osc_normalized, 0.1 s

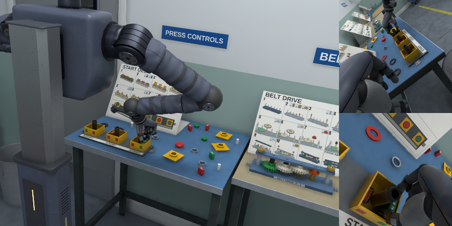R 317 -176 43, 0 -13 -99, 100 -7 1, 13, tips 15 27 124, 15 65 125, 6 45 63, -10 43 56, -22 42 51. L 398 359 171, -5 -26 -97, 16 95 -26, 19, tips 15 -23 125, 15 -70 125, 6 -43 74, -10 -41 66, -22 -39 59. Camera -843 -676 700, 88 30 -38, 36 -93 8

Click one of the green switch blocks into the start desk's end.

[-0.001, 0.000, 0.006, 0.000, 0.000, 0.000, 0.58, 0.000, 0.000, 0.000, 0.001, 0.012, 0.003, 0.000, 0.000, 0.000, 0.000, 0.000, 0.000, 0.000, 0.000, 0.000, 0.000, 0.000, 0.000, 0.000, 0.000, 0.000, 0.60, 0.000, 0.000, 0.000, 0.000, 0.000, 0.000, 0.000, 0.000, 0.000, 0.000, 0.000, 0.000, 0.000, 0.000, 0.000]
